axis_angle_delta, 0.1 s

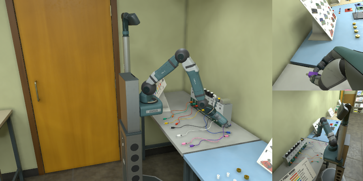R 533 -316 117, 75 16 -64, -1 -96 -26, 0, tips 15 37 122, 17 58 124, 7 45 62. Base. Camera -425 -1480 812, 24 92 -30, 96 -26 -3

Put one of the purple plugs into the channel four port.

position: -2.5 1.3 4.6; rotation: 0.77 0.52 -0.36 9.6; thumb: 0.5 2.7 -1.2; index: 0.5 -2.6 -1.3; middle: 0.0 0.0 0.1
base: 0.0 0.0 0.0
